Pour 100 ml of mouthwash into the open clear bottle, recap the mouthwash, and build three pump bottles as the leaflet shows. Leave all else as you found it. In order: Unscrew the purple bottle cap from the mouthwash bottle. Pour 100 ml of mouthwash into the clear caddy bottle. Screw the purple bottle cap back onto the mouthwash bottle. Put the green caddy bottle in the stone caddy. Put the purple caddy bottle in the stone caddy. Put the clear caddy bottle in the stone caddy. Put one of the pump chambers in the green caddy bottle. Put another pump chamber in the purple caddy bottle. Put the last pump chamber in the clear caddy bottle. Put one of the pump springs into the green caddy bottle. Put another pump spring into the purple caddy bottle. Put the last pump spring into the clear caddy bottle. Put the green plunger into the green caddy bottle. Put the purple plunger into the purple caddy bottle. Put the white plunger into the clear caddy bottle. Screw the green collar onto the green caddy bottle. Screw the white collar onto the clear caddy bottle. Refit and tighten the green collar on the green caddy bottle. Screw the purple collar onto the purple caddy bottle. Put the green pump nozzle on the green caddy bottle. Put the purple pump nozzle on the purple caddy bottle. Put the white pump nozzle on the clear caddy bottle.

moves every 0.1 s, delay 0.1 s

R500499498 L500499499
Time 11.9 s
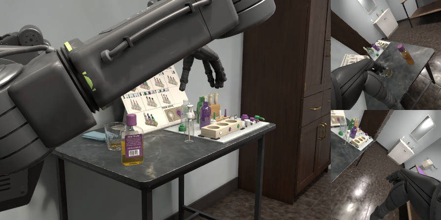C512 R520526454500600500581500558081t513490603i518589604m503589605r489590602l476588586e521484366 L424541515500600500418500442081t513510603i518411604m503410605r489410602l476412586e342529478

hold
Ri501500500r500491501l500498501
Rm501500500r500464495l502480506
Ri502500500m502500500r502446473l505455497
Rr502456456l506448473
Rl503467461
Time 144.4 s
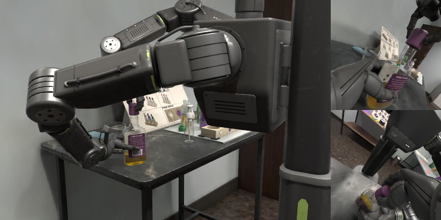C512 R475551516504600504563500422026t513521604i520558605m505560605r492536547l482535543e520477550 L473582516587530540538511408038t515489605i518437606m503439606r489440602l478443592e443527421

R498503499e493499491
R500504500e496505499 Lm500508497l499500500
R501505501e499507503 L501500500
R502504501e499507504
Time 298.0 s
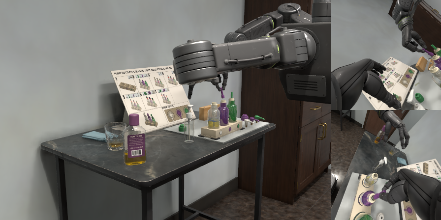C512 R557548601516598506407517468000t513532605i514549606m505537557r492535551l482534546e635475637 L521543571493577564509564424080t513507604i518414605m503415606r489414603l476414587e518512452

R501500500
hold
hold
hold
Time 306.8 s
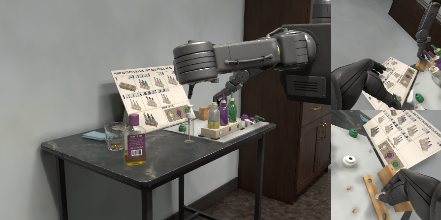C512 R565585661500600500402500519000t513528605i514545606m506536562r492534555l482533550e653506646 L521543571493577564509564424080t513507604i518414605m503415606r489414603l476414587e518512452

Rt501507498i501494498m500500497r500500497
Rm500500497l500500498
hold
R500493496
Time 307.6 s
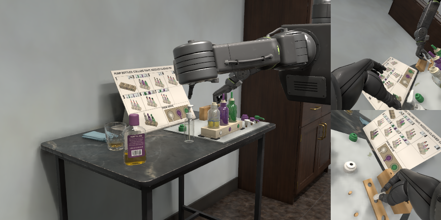C512 R564578656501600500402501520000t512529605i514545606m506536557r492534552l482534547e654502646 L521543571493577564509564424080t513507604i518414605m503415606r489414603l476414587e518513452

R485463447499504496500
R484462444499504496500
R484462444499504496500
R485463444498504496500
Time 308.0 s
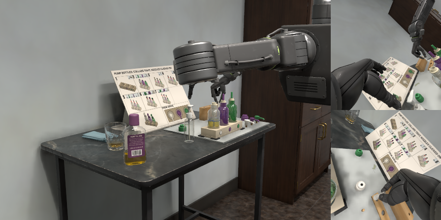C512 R559566639505600499403505525000t512529605i514545606m506536557r492535551l482534547e649495645 L521543571493577564509564424080t513507604i518414605m503415606r489414603l476414587e518513452

R485463444498503496500e471475493
R484463443498503496500e468473491
R484463443499504496500e466472489
R484466442499504496500t502506498e461474485
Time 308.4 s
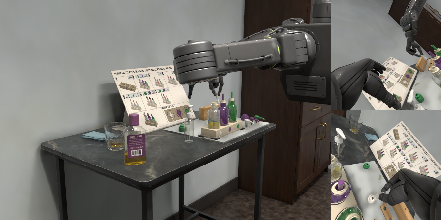C512 R554554621509599497405510528000t512529605i514545606m506536557r492535551l482534547e640487643 L521543571493577564509564424080t513507604i518414605m503415606r489414603l476414587e518512452

R484471440499504496500e459475482
R484479438498504496500e455479479
R483486438498504496500e452483476
R485496445498504497500
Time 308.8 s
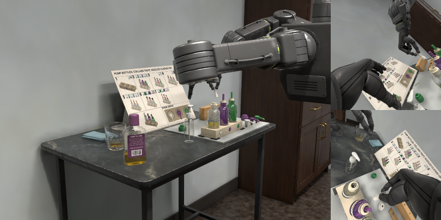C512 R549547601514599495407515533000t513529604i514545606m506536557r492535551l482534547e626480636 L521543571493577564509564424080t513507604i518414605m503415606r489414603l476414587e518512452

R489504458499503497500
R494508473
hold
hold
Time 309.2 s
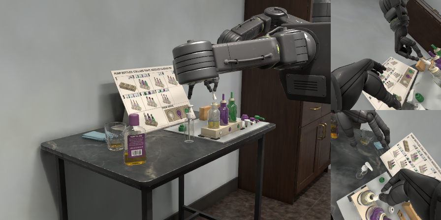C512 R546548590517598494408518535000t513529604i514545606m506536557r492535551l482534547e617479631 L520543571493577564509564424080t513507604i518414605m503415606r489414603l476414587e518512452

hold
hold
hold
hold
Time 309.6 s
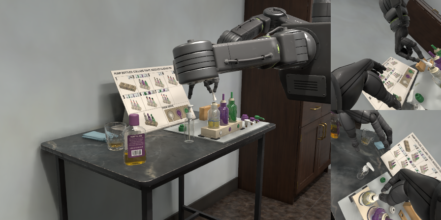C512 R546548590517598494408518535000t513529604i514545606m506536557r492535551l482534547e616479631 L521543571493577564509564424080t513507604i518414605m503415606r489414603l476414587e518512452

hold
hold
R502500501
hold
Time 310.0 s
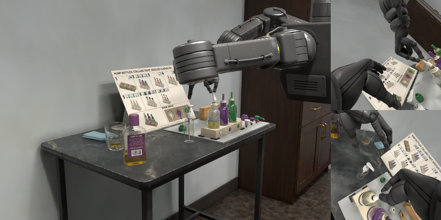C512 R546549590517598494408518535000t513529604i514545606m506536557r492535551l482534547e617479631 L521543571493577564509564424080t513507604i518414605m503415606r489414603l476414587e518512452

hold
hold
R501501500498500502500
R501502500497500503500
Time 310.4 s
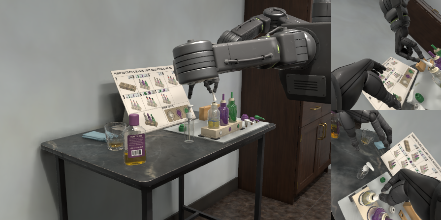C512 R546549590516598494408517535000t513529604i514545606m506536557r492535551l482534547e617479631 L521543571493577564509564424080t513507604i518414605m503415606r489414603l476414587e518512452

R502504500
R502504500499500502500
R502504500
R502503500
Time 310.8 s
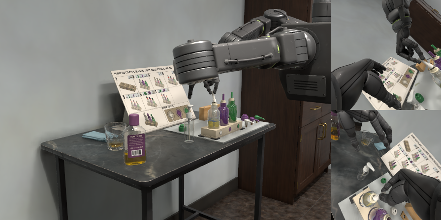C512 R546550590514599492408516535000t513529604i514545606m506536557r492535551l482534547e618481632 L521543571493577564509564424080t513507604i518414605m503415606r489414603l476414587e518512452

R501502500
hold
R500501501
R501501500500500501500
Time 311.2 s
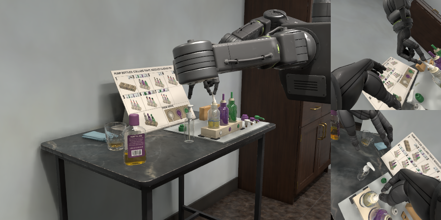C512 R546551590514599492408516535000t513529604i514545606m506536557r492535551l482534547e617481633 L521543571493577564509564424080t513507604i518414605m503415606r489414603l476414587e518512452

R502501500501500503500
R504501499502500506500
R506502498503500509500
R507504498504500511500
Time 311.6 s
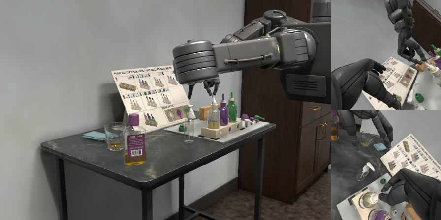C512 R546551590509599493407510535000t513529604i514545606m506536557r492535551l482534547e618482633 L521543571493577564509564424080t513507604i518414605m503415606r489414603l476414587e518512452

R507505498504500511500e504503503
R506507498503500509500
R504508499502500506500
R503509499
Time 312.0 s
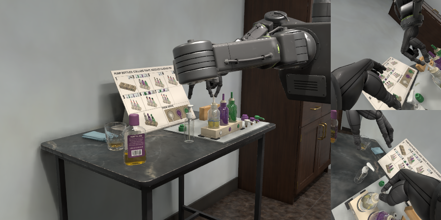C512 R547554589498600497406499535000t514529604i514545606m506536557r492535551l482534547e619483634 L521543571493577564509564424080t513507604i518414605m503415606r489414603l476414587e518512452

hold
hold
hold
R501501500
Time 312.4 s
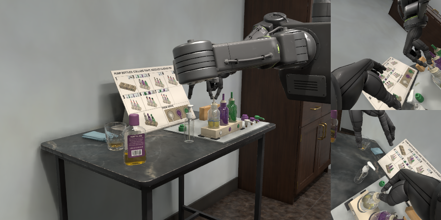C512 R548555589497600497406498535000t514530604i514545606m506536557r492535551l482534547e619484635 L521543571493577564509564424080t513507604i518414605m503415606r489414603l476414587e518512452

R501501500
hold
Rt500502499i500497499
Rt500499500i500501500
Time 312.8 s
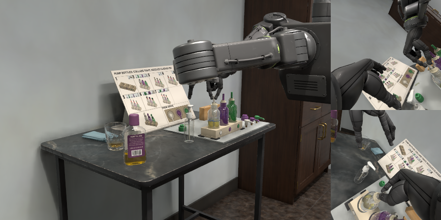C512 R547555589497600497406498535000t514530604i514545606m506536557r492535551l482534547e619484635 L521543571493577564509564424080t513507604i518414605m503415606r489414603l476414587e518512452

hold
Rt500498500i500502500
Rt500497500i500504500m500500501
Rt500493500i499509500m500500502r500500501l500500501
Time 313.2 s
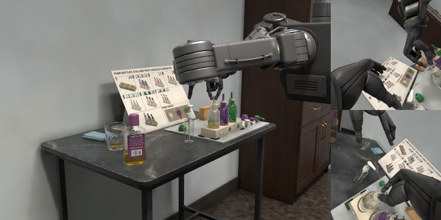C512 R547556589497600497406498535001t513528604i514547606m506536557r492535551l482534547e619484635 L521543571493577564509564424080t513507604i518414605m503415606r489414603l476414587e518512452

Rt500493501i499510500m500500503r500500502
Rt500496501m500500504r500499502
Rt499499500i499504500m500500502r500499502l500500501
Rm500500502l500500501
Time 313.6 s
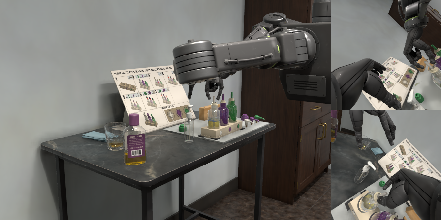C512 R547555589497600497406498535012t513522605i513556606m506536561r492534554l482534548e619484635 L521543571493577564509564424080t513507604i518414605m503415606r489414603l476414587e518512452

Rr500500502l500499502
hold
hold
hold
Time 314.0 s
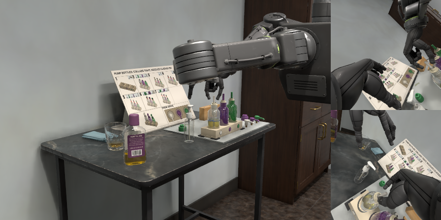C512 R547555589497600497406498535012t513522604i513557606m506536562r492534555l482533550e619484635 L521543571493577564509564424080t513507604i518414605m503415606r489414603l476414587e518512452

R501495500
R501488500
R502485500
R502488500
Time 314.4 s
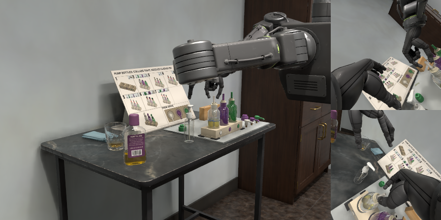C512 R547553589497600497406498535012t513522604i513557606m506536562r492534556l482533550e620483634 L521543571493577564509564424080t513507604i518414605m503415606r489414603l476414587e518512452

hold
hold
hold
hold
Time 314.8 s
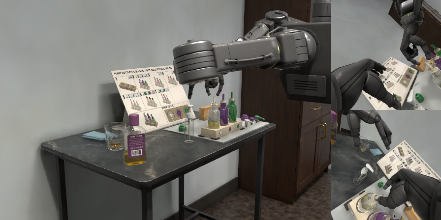C512 R548551589497600497406498535012t513522604i513557606m506536562r492534556l482533550e620482634 L521543571493577564509564424080t513507604i518414605m503415606r489414603l476414587e518512452

Rt500499500i500502500m500500501
Rt500492501i501510501m499501510
Rt500481502i502520501m498508527
Rt500472500i505526500m497536540
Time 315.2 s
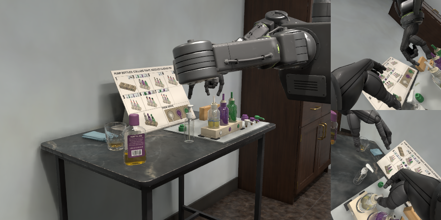C512 R548551589497600497406498535024t512515606i514567607m505537574r492534556l482533550e620482634 L521543571493577564509564424080t513507604i518414605m503415606r489414603l476414587e518512452

Rt500475498i505522498m500549532
Rt500484497i505513498m501541515
Rm503524502
hold
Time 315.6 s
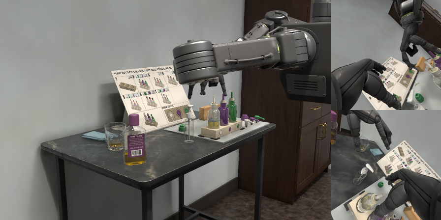C512 R548551589497600497406498535081t512490603i519588605m505585606r492534556l482533550e620482634 L521543571493577564509564424080t513507604i518414605m503415606r489414603l476414587e518512452

hold
R493495506501495500500t500506501i500493501m500493500
R484492512501489500500t500511501i500487501m500489500
R474494519501483500500t500513501i500487501m500489500e503500501
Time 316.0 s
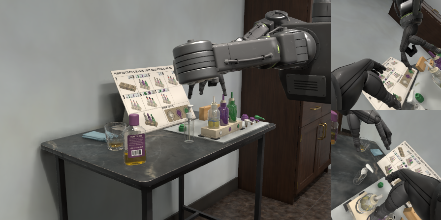C512 R545550591498600498405498531074t513495604i520581606m506582606r492534556l482533550e621482635 L521543571493577564509564424080t513507604i518414605m503415606r489414603l476414587e518512452

R469503523501479500500t500513500i500489500m500489500e499505501
R466520525501477500500t500505501i500499500m500498500
R466537525501476500500t501524498i499489499m499488498r499500498l501500499
R466549525501476500500t500504500i500497500m500496500r499500500l501500500
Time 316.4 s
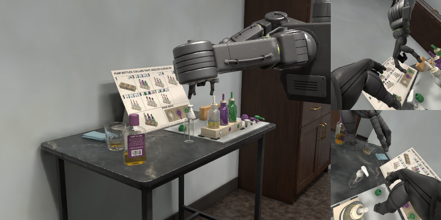C512 R535555598500600498400500507051t513509605i520572606m505573605r492534555l482533550e619485635 L521543571493577564509564424080t513507604i518414605m503415606r489414603l476414587e518512452

R466555525501477500500t501513498i500493500m500492499r500500499
R466557525501477501500t500493500i501502500m500501501r500500501l500500501
R468556524501478501500t500494500m500501500
R472549521501481501500
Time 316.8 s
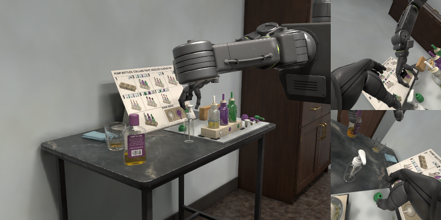C512 R523573605501600499402501481043t513513604i520568605m505569605r492534555l482533550e611499633 L521543571493577564509564424080t513507604i518414605m503415606r489414603l476414587e518512452

R478540517501484501500
R487526511
Rt500499500
hold
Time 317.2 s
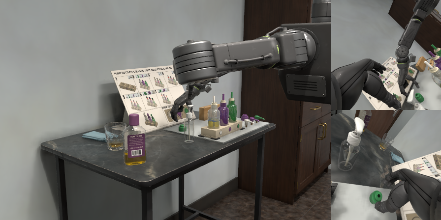C512 R517583610501600499405501468047t513510604i520569605m505569605r492534556l482533550e607512630 L521543571493577564509564424080t513507604i518414605m503415606r489414603l476414587e518512452

R501502500
hold
hold
R501509500
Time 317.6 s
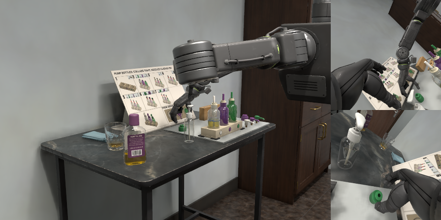C512 R517583610500600500405500468048t513509604i520569605m505569605r492534556l482533550e607513630 L521543571493577564509564424080t513507604i518414605m503415606r489414603l476414587e518512452

R501517500
R501523500e494515494
R501523500501499501500
R501517500
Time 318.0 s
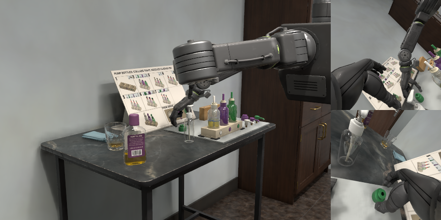C512 R517590610500600500405500468048t513509604i520569605m505569605r492534556l482533550e606516629 L521543571493577564509564424080t513507604i518414605m503415606r489414603l476414587e518512452

hold
hold
hold
hold
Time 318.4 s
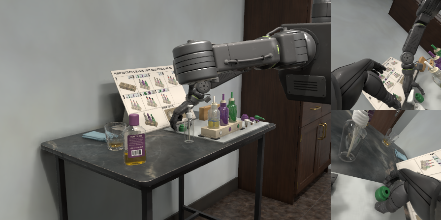C512 R517592610500600501406500467048t513509604i520569605m505569605r492534556l482533550e606518628 L521543571493577564509564424080t513507604i518414605m503415606r489414603l476414587e518512452

Rt500503500i500497500m500497500
Rt500505500i500492500m500492500
Rt500505500i500495500m500493500
Rt500505500i500495500m500495500
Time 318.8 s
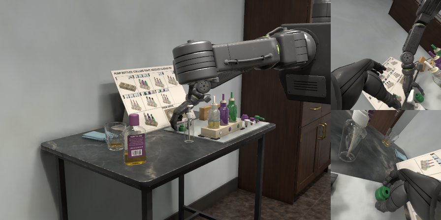C512 R517592610500600501406500467038t513513604i520564605m505563605r492534556l482533550e606518628 L521543571493577564509564424080t513507604i518414605m503415606r489414603l476414587e518512452

Rt500504500i500496500m500496500
Rt500504500i500496500
Rt500504500
Rt501513497i499493498m500494498r500500499l500500499
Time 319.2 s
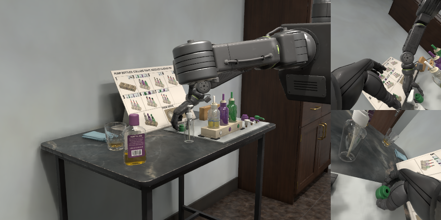C512 R517592610500600501406500467030t513517605i520560605m505560605r492534556l482533550e606518628 L521543571493577564509564424080t513507604i518414605m503415606r489414603l476414587e518512452

Rt502528491i498486496m500487495r500500498l500500498
Rt504537483i498480493m499481492r500500497l501500498
Rt503531488i498483495m499484494l501500498
Rt502527490i498485496m500486495r500500498l501500498
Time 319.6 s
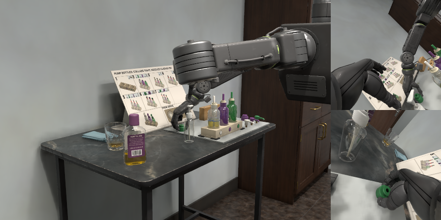C512 R517592610500600501406500467025t513521604i521558605m504558605r492534553l482533548e606518628 L521543571493577564509564424080t513507604i518414605m503415606r489414603l476414587e518512452

R503497500t501520494i498488497m501489497r500500498
R509488500500497500500t501515496i498491498m501492498r500500498l500500498
R517476501500493500500t500510498i498493499m500494499r500500498
R528463502500487500500t500507498i499495499m499495498r500500498l500500498
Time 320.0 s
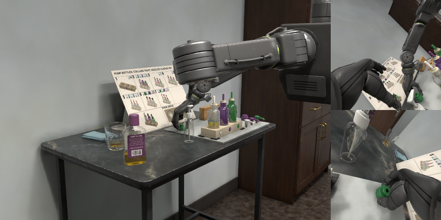C512 R519589610500600501407500464027t513519604i520559605m506558605r492533551l482533546e608516630 L520543571493577564509564424080t513507604i518414605m503415606r489414603l476414587e518512452

R539455503499483500500t500505499i499496499m500496499r500500498
R545450504499480500500t500504499i500497499m500497499r500501499l500501499e540478525
R549448504499478500500t500504500m500498500e544479524
R550447503500477499500t500504500i500498500m500499500r500502501l500501501
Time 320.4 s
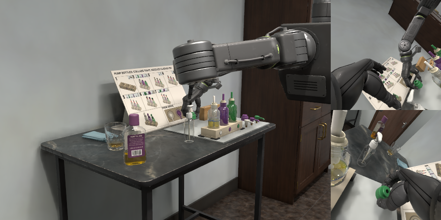C512 R531575611499600501415500447028t513517604i520558605m505558605r492534549l482534544e620509638 L521543571493577564509564424080t513507604i518414605m503415606r489414603l476414587e518512452

R550447503500476499500t501507499i499497500m500497499
R550447503499476499500r500501500
R550449504499476499500t501505499i499498499m500498499
R551453504499476499500t500504499r500499500e536486508
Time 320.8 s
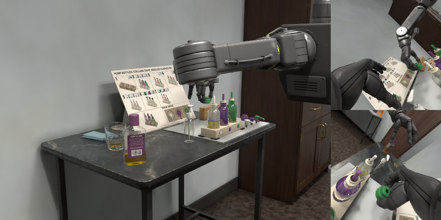C512 R547558613499600501432500427028t513518605i520559606m505558605r492535550l482534545e634504644 L521543571493577564509564424080t513507604i518414605m503415606r489414603l476414587e518512452

R552460504499476499500t500503500m500499500r500499501l500499501
R552472504499476499500t500505499m500498499r500499502
R550485504500477499500t500510498i500495499m500496498r500500501
R541497503500481499500t501514497i499493499m500494498r500501499l500501499
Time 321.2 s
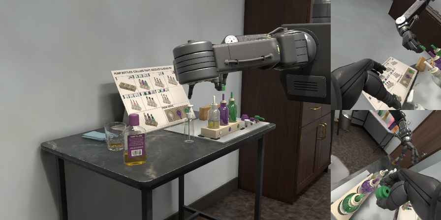C512 R563548614499600500453500412028t513518604i520559605m505558605r492534551l482533546e645501646 L521543571493577564509564424080t513507604i518414605m503415606r489414603l476414587e518512452

R530506502500486499500t501514497r500500498l501501498
R518507500t501515497i499493499m500493498r500500498
R509505500t500512497m500494498r500500498l500501498
R504502499500498499500t500509498i500495499m500496499
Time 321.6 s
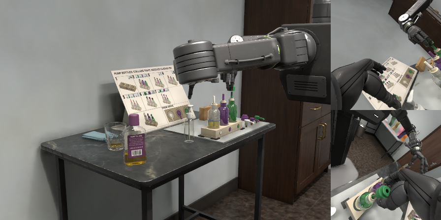C512 R570549615499600500463500407027t513519604i520558605m505558605r492535549l482535544e650503646 L521543571493577564509564424080t513507604i518414605m503415606r489414603l476414587e518512452

Rt500506499i499496499m500497499
Rt500505499i499497499r499501500
R501499500t500504500i499498500m500498500l500499501
R501503500500500499500t500503500i500499500m500499500r500500502l501499502
